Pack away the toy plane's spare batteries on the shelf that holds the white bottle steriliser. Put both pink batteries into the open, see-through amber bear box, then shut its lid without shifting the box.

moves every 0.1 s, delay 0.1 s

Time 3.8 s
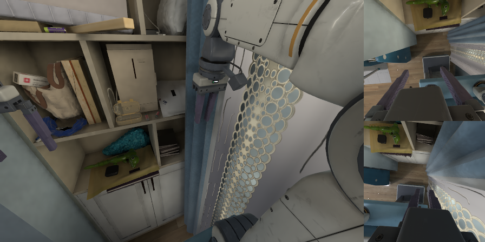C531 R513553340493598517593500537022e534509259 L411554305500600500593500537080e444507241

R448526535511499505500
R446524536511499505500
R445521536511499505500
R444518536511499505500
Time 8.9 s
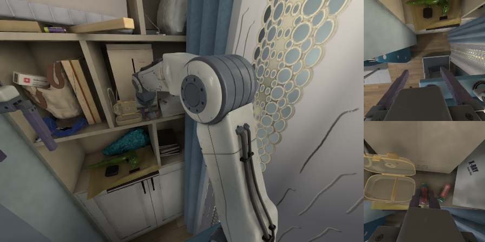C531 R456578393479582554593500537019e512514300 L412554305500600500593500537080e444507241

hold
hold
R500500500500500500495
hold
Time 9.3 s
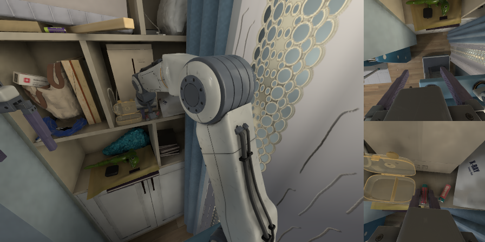C531 R456578393479582554593500537018e512514300 L412554305500600500593500537080e444507241

R500500500500500500495
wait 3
R500500500500500500496
hold
hold
R500498500
R500496500
R501492500
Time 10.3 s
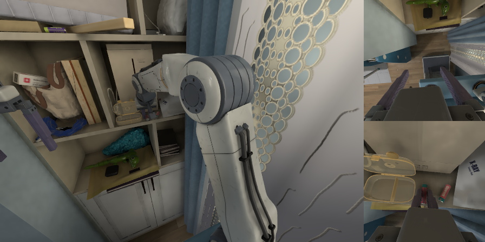C531 R456578393479582554593500537013e512514300 L412554305500600500593500537080e444507241

R501488500
R501483499
R500480498
R497477497
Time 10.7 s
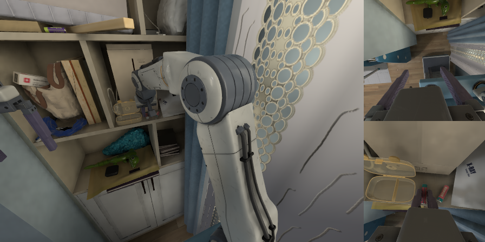C531 R456575393479582554593500537013e512514299 L412554305500600500593500537080e444507241

R494477495
R487480493
R481485491
R475491490
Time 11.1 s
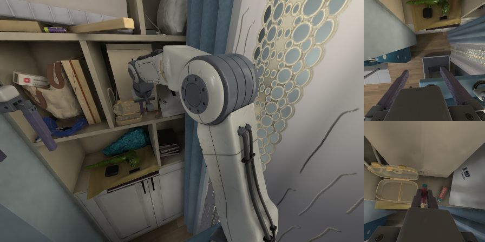C531 R454568391479582554593500537013e512514299 L412554305500600500593500537080e444507241

R471495489
R470499489
R470502489
R470503489500500501500
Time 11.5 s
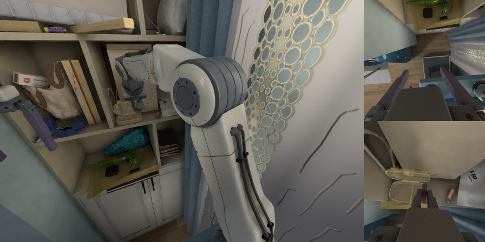C531 R446566388479582554593500536013e508515299 L412554305500600500593500537080e444507241

R471505490
R473506491
R476507492
R480508495
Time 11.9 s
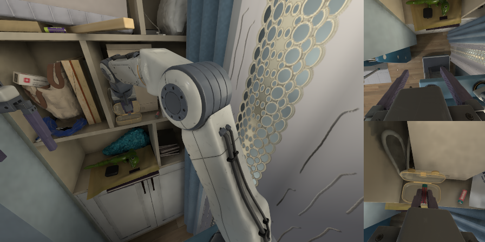C531 R437568385479582554593501536013e503517300 L412554305500600500593500537080e444507241

R484508496
R490508498
R494506500
hold
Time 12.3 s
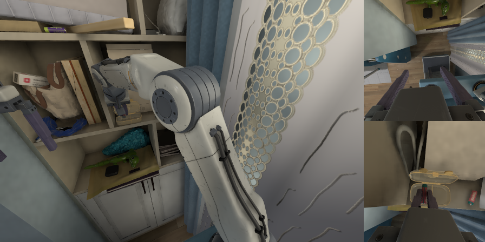C531 R432570384479582554593501536013e500518301 L412554305500600500593500537080e444507241

R499502500
hold
hold
hold
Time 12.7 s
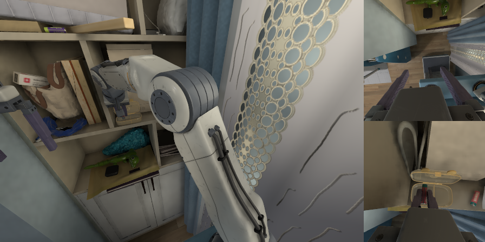C531 R431571384478582554593501536013e500519301 L412554305500600500593500537080e444507241

hold
R500501500
R500502500
R501504500
R501506499
R501508499
R501508499
